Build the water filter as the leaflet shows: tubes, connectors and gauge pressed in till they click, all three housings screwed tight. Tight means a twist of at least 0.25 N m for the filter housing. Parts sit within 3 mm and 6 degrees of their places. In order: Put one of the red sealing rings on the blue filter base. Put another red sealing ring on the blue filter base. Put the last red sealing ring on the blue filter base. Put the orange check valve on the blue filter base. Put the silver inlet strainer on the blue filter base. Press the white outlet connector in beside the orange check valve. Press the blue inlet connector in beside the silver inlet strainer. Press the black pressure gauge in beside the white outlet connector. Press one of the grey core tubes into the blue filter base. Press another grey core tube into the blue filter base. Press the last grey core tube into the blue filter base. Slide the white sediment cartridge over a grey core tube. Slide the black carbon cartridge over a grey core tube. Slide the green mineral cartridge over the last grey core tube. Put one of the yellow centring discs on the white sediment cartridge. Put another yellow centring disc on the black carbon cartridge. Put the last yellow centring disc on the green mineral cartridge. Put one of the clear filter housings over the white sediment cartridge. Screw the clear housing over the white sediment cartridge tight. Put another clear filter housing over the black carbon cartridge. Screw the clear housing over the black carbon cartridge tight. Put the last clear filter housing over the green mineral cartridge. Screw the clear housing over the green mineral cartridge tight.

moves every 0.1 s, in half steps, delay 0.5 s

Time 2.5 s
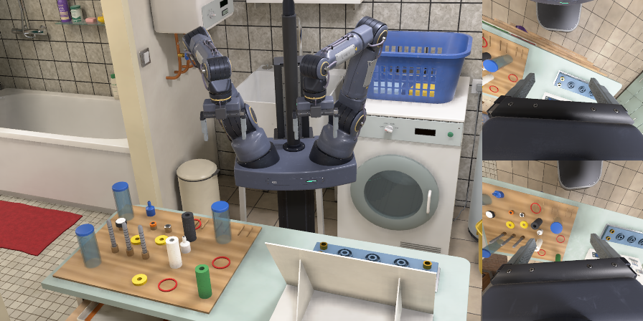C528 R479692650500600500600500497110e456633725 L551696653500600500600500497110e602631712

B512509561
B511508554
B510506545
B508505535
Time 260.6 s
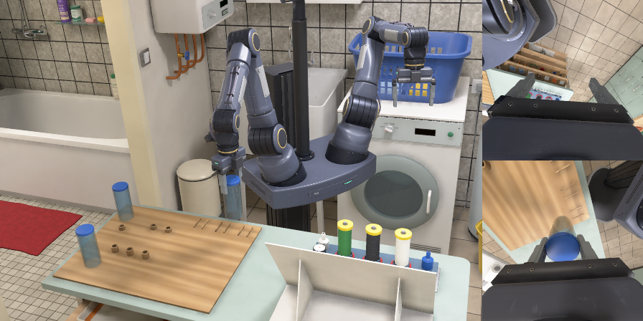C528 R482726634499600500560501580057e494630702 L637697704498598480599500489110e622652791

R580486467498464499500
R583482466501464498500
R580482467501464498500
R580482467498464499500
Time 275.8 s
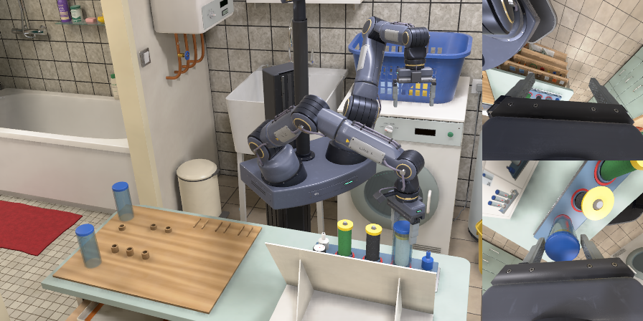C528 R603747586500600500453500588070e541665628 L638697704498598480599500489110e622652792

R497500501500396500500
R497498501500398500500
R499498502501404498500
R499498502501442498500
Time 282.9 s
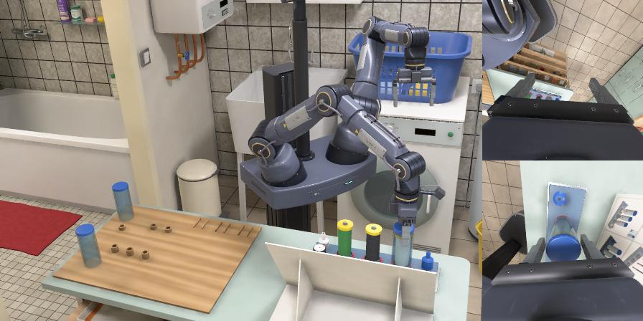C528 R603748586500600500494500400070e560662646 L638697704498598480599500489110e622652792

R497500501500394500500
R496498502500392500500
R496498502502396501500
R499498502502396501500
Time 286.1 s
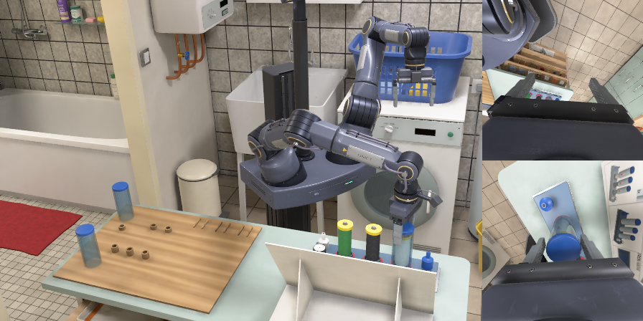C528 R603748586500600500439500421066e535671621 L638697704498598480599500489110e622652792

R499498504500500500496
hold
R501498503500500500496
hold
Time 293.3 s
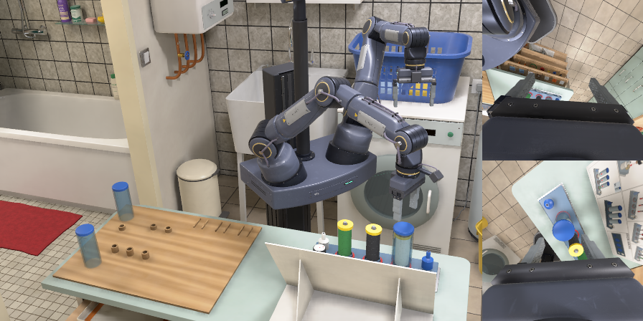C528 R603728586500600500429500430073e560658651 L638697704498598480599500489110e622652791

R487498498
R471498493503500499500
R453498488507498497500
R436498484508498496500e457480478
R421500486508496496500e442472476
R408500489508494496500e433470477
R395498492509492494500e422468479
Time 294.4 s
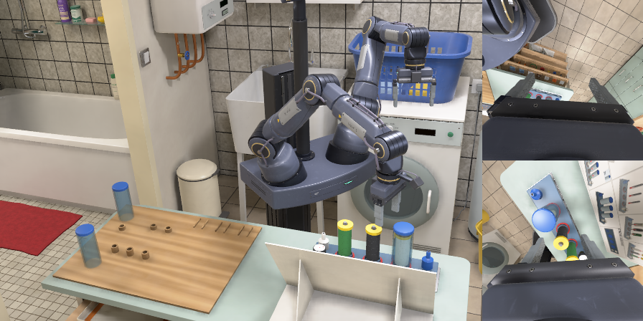C528 R587728583503600506431506428073e551653647 L638697704498598480599500489110e622652791

R378496541502478489500e392470524
R386494551499474490500e393472537
R395494560497472491500e400476549
R401494566494470494500e407478563
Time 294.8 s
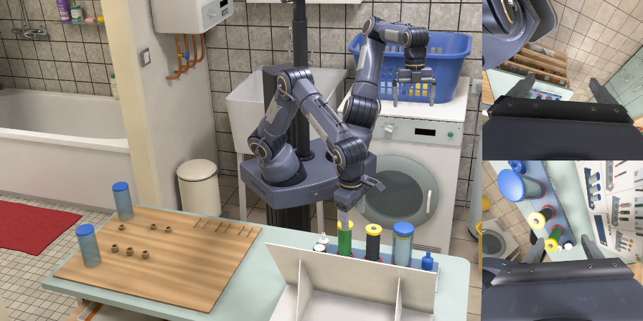C528 R559728584509599513439516422073e526644644 L638697704498598480599500489110e622652792

R410492570492470497500e421482572
R419494571489468498500e432484580
R428496572488468499500e444488583
R435498572488468504500
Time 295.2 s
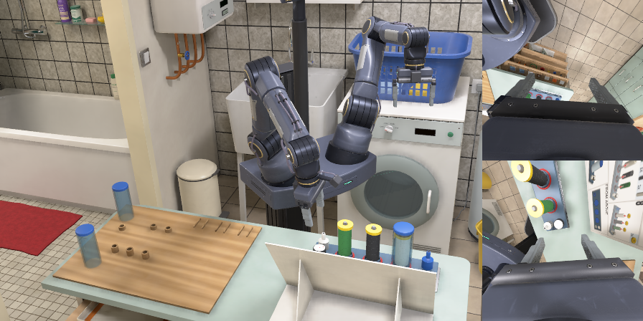C528 R534728594514598515457520412073e502637653 L637697704498598480599500489110e622652791

R443498568488470507500
R453500563490474508500e481496576
R461502555492476509500e491498568
R466504547493478510500e497500558
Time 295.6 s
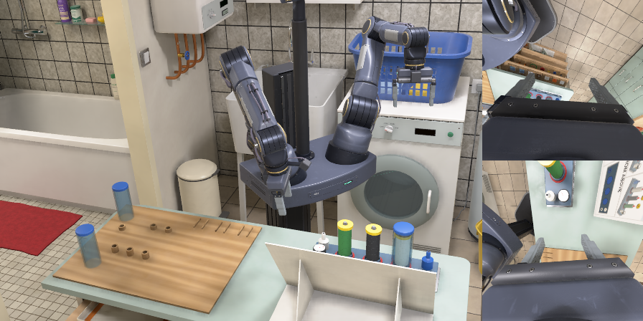C528 R517727607514598511477514404073e489634665 L637697704498598480599500489110e622652791

R474504538494482508500e500500550
R480502530496486507500e502500540
R486502522497490505500e503500528
R491502513498494503500
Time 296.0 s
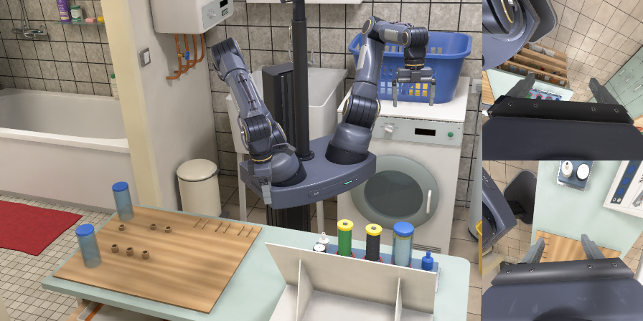C528 R505727623506600504500504400073e481633688 L637697704498598480599500489110e622652791

R497500505
hold
hold
hold
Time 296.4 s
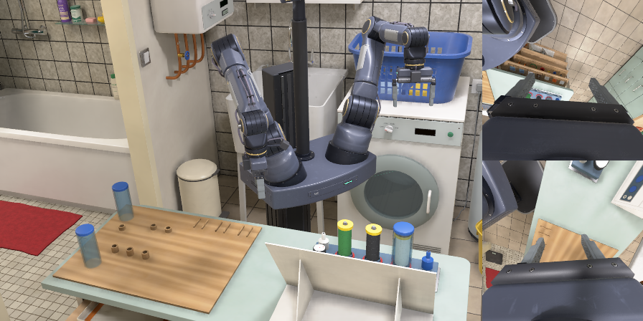C528 R500728630501600500512500401073e481633697 L637697704498598480599500489110e622652791

hold
R500500500
R503500499
hold
R500500500
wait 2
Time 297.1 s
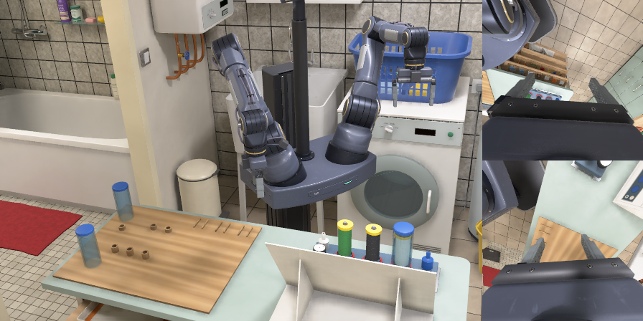C528 R500728631500600500513500401073e481633698 L637697704498598480599500489110e622652791

R488500504500498500500
R473502511500494500500
R451504523500488500500
R433504532500482500500
R417504538500478500500
R406504540502476501500
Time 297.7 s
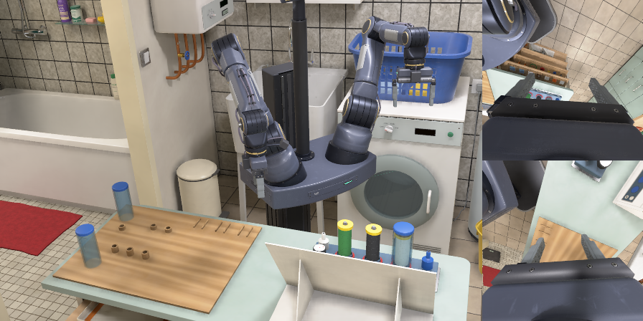C528 R500728631500600500513500401073e481633697 L637697704498598480599500489110e622652791

R402506543502474501500
R403506544500476500500
R403508544499476502500
R403510541501474503500
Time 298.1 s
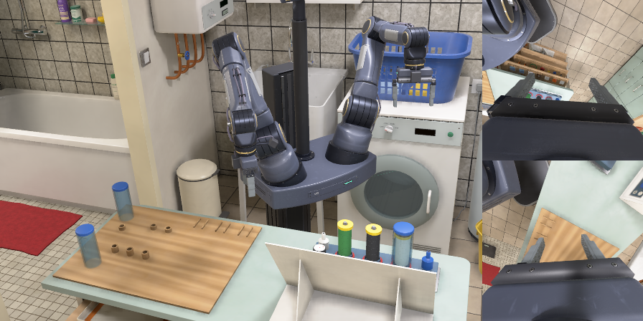C528 R490729635500600500521500402073e482634704 L637697704498598480599500489110e622652791

R401510540501474503500e490504501
R401508540502476501500e484506499
R403506541502476501500e480506494
R404504539501474503500
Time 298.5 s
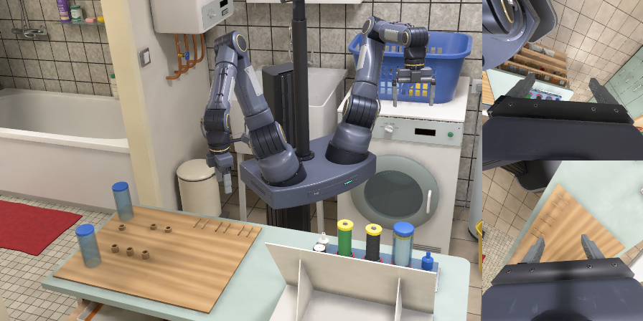C528 R469730644501600500539499408073e483635712 L637697704498598480599500489110e622652791

R404504539501474503500
R400506542501474503500
R399506543501476503500e450526507
R397504542500476500500
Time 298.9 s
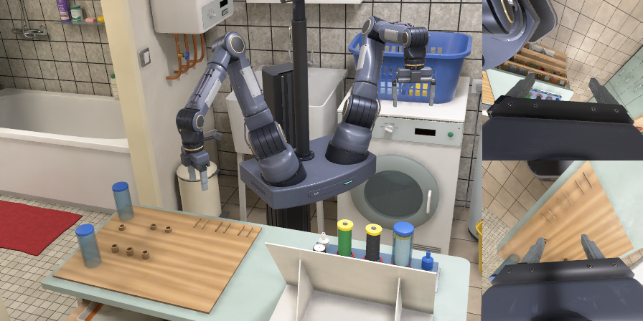C528 R447732654501600500556499417073e481636713 L637697705498598480599500489110e622652791

R398504540500474500500
R401504537501474503500
R400504539501476503500
R401506540501476503500
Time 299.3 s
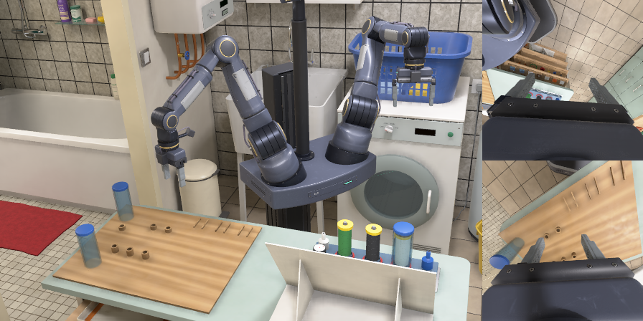C528 R423734664500600500573500431073e472640712 L637697704498598480599500489110e622652791

R401506540501476503500
R404508539501476503500
R420516533502480501500
R440526525502484501500
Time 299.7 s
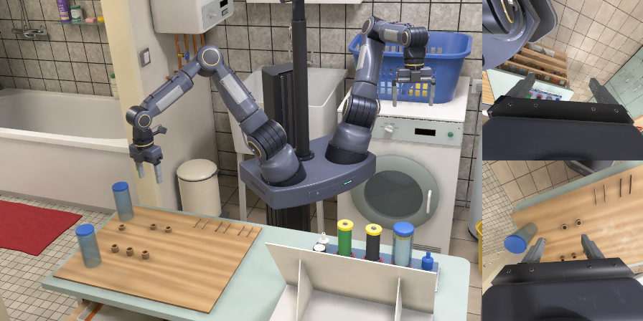C528 R401735673501600500585499447073e458651718 L637697705498598480599500489110e622652791

R468526512499490502500
R491522503
R500514500
R501508498
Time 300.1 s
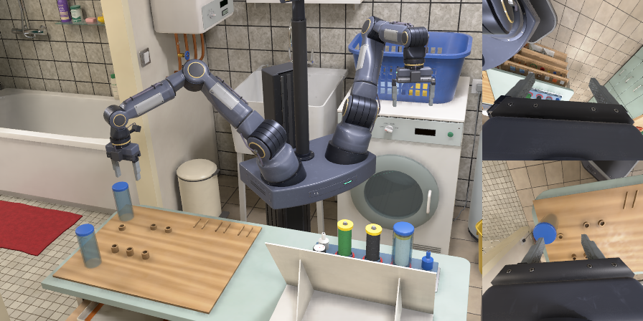C528 R382737681501600500592499461073e448661719 L637697705498598480599500489110e622652791

hold
hold
hold
hold
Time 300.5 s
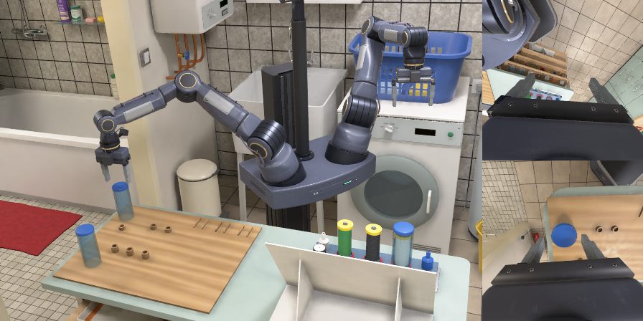C528 R374743685501600500595499469073e442670719 L637697705498598480599500489110e622652791

hold
R504496498
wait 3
R504510498
R507524497
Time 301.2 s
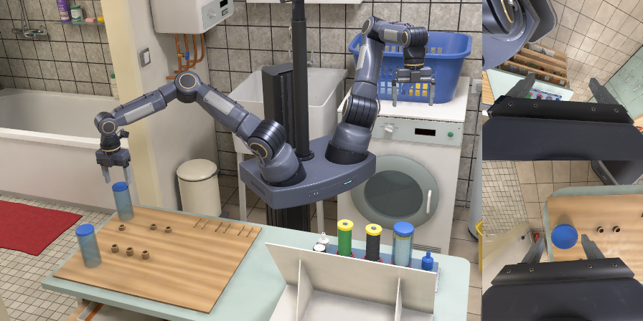C528 R374744685500600500595500469073e442670720 L637697705498598480599500489110e622652791

R505540496
R502548497
R501538498
R502522501
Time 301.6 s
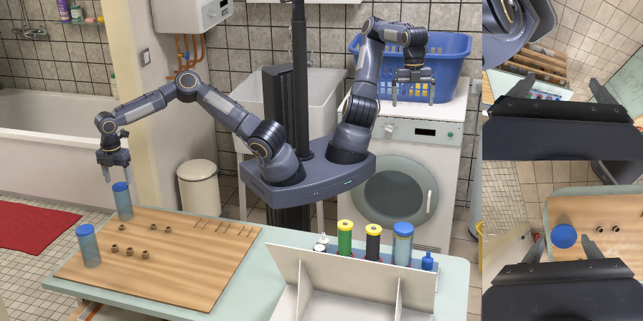C528 R374744685500600500595500469073e442670719 L637697705498598480599500489110e622652791

R503510499
hold
hold
hold
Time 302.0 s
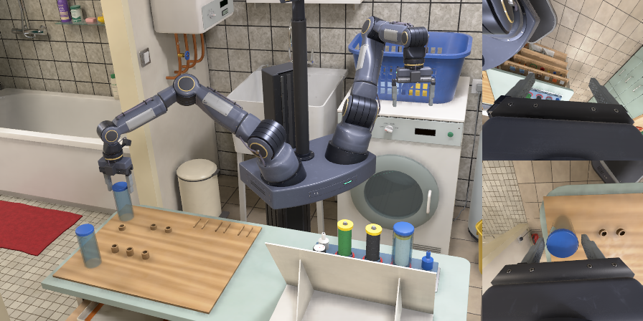C528 R374754684500600500595499468073e440674721 L637697705498598480599500489110e622652791

R501498498502500501474
hold
R503498499500500500500
hold
hold
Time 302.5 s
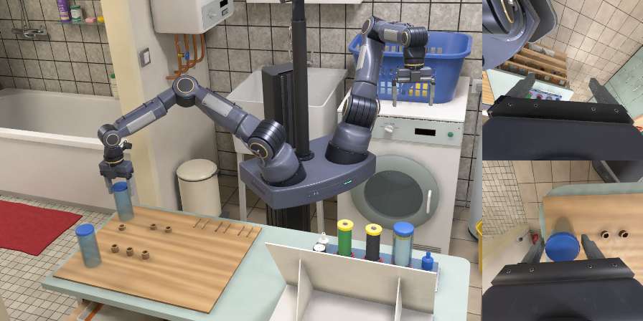C528 R375755684500600500595500469073e440674721 L637697705498598480599500489110e622652791

hold
R501498498
hold
R501490498
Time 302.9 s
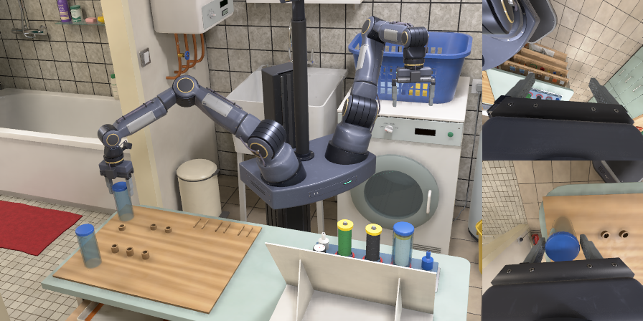C528 R375755684500600500595500469061e440674721 L637697705498598480599500489110e622652791

R503476499
R515454496500496500500
R533434486500490500500
R555434475500482500500
R580448462500474500500
R594466457500468500500
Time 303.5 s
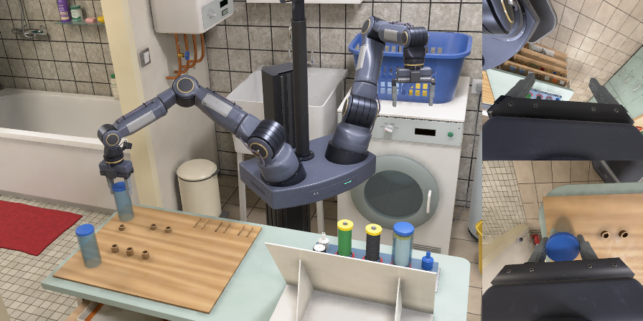C528 R375754684500600500595500469057e441673721 L637697705498598480599500489110e622652791

R598478457501466498500
R597482459501466498500
R601480457498464499500
R601480457498466499500
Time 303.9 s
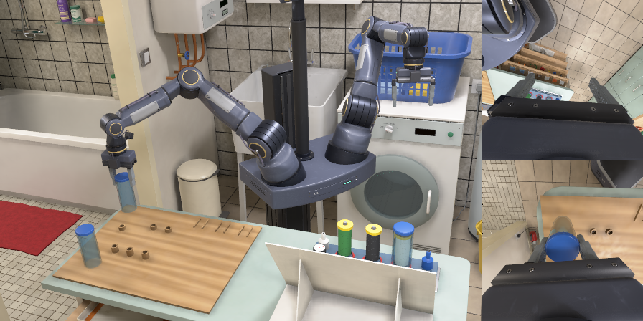C528 R381743681500600500597500476057e446665721 L637697705498598480599500489110e622652791

R601482457499466497500e535478509
R598484457501466498500e527486511
R597484459500466500500
R598482457498466499500
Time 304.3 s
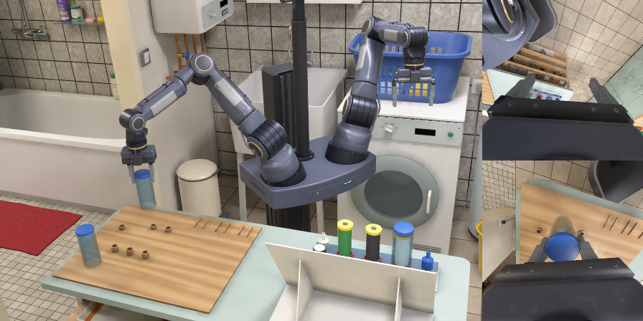C528 R405737671500600501600500504057e460652722 L637697705498598480599500489110e622652791

R598480455498464499500
R598482455498464499500
R599484453499466497500
R599486456501466498500
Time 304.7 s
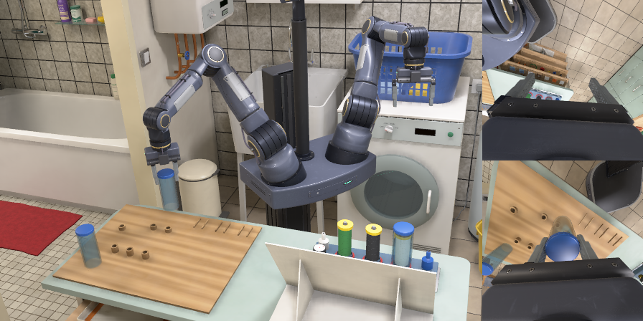C528 R427733662499600501595500530057e467647724 L637697705498598480599500489110e622652791

R599484456500466500500e483500479
R604482456498466499500
R604480456499464497500
R605480455499464497500
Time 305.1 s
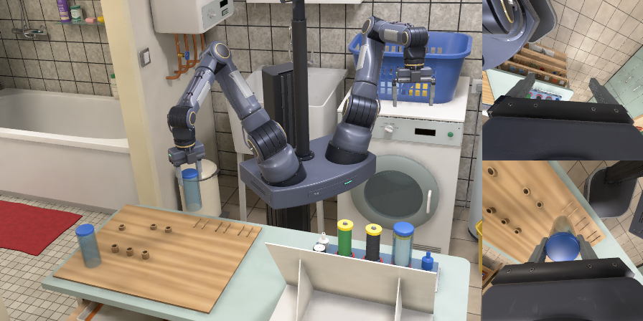C528 R448729653500600500584500554057e469646723 L637697705498598480599500489110e622652791

R599482453498466499500
R599480453498466499500
R598480455498466499500
R598482455498466499500
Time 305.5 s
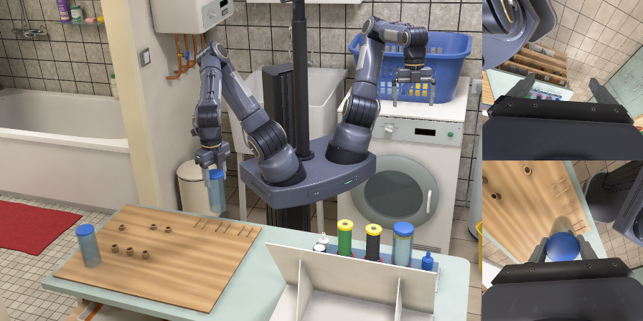C528 R471726643499600501567500574057e466645716 L637697705498598480599500489110e622652791

R602482452499466497500
R604482452499464497500
R600482454498466499500
R599482456498464499500
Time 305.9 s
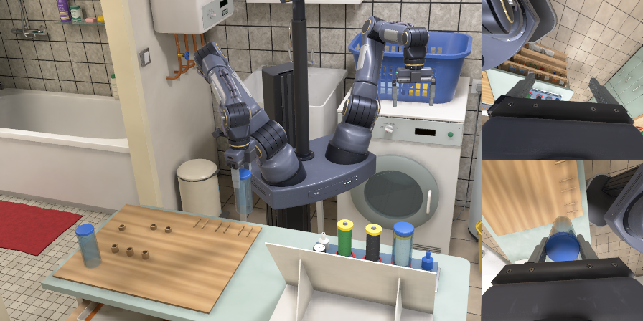C528 R492722634499600501545500589057e467640701 L637697704498598480599500489110e622652791

R597480456498464499500
R598478455498466499500
R599478453499466497500
R599480453499466497500
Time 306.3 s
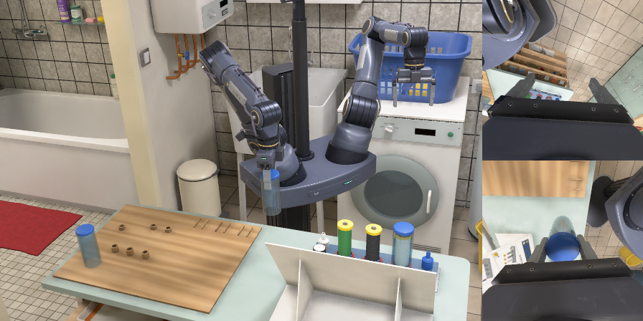C528 R515719624500600501520499598057e477635684 L637697704498598480599500489110e622652791

R595482455498466499500
R598482457500464500500
R602484460500466500500
R599484460498466499500
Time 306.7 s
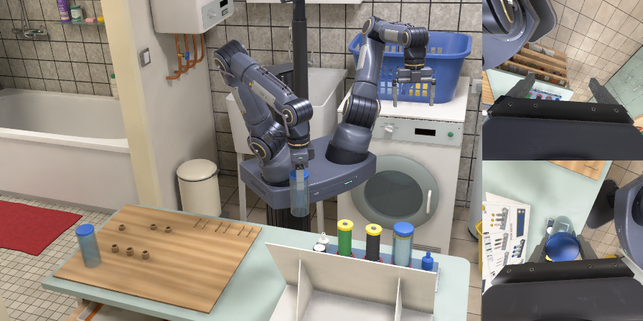C528 R533715616499600500497500600057e487633673 L637697704498598480599500489110e622652791

R595486458498466499500
R586492461498470499500
R569506469498476499500e562528469
R545516480498484499500e545522480
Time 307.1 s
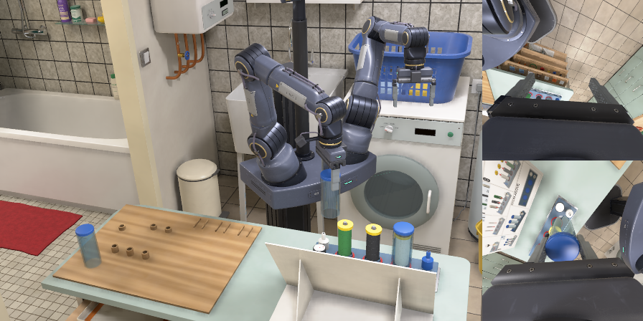C528 R556711606500600501470499595057e504633661 L637697704498598480599500489110e622652791

R517520492498494499500
R503516499499498497500
R499510502
R497504501500500500500
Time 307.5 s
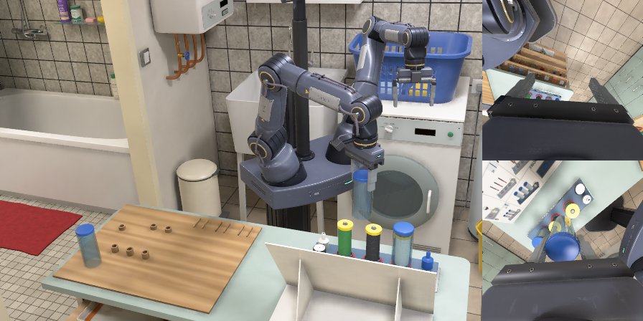C528 R577709597499600501448499585057e521639650 L638697704498598480599500489110e622652791

hold
hold
hold
hold
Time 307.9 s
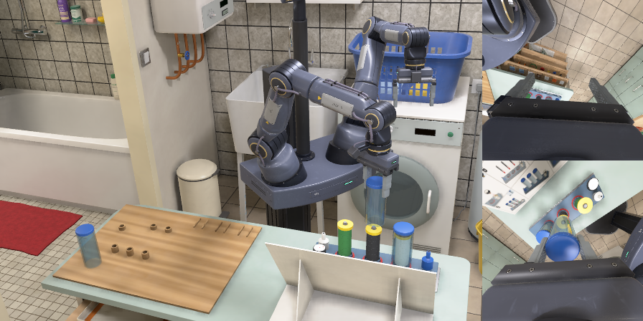C528 R583714594500600500441500581057e527642647 L638697704498598480599500489110e622652792

hold
R495498504
R494498506
R495498504
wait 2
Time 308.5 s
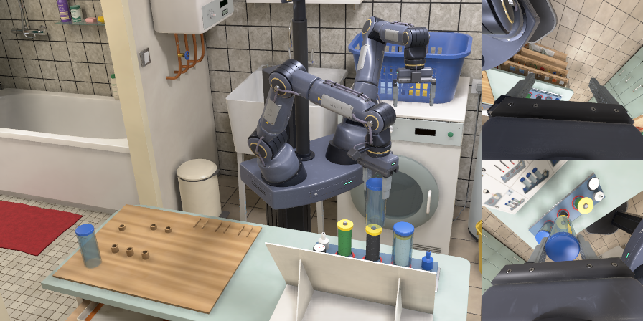C528 R583714594500600500441500581057e527642646 L638697704498598480599500489110e622652791

R497506501
R496514499
R496518499
R497516501
hold
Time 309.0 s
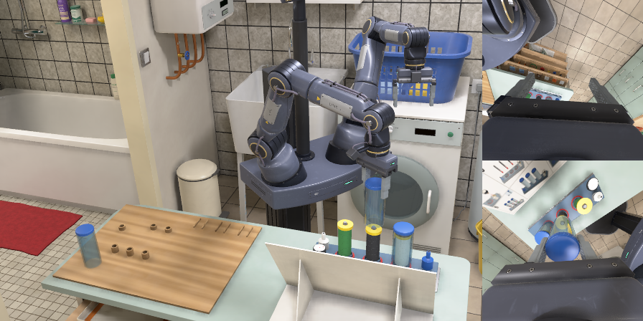C528 R583714594500600500441500581057e526642647 L638697704498598480599500489110e622652791

hold
hold
R499498502
R499502502
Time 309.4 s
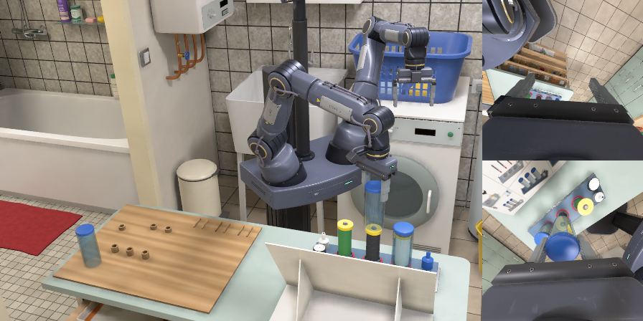C528 R583717594500600500441500581057e526642646 L638697704498598480599500489110e622652791

R499508502
R497514501
R497516501500496500500
R497516501500490500500
R498514503500480500500
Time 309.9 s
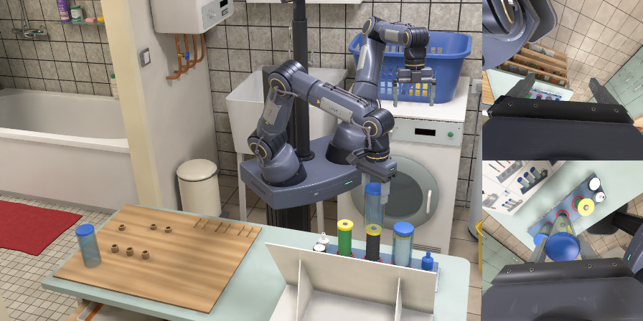C528 R583718594500600500441500581057e527643646 L638697704498598480599500489110e622652791

R498514503500472500500
R497516501500466500500
R497520501500464500500
R496520502500462500500
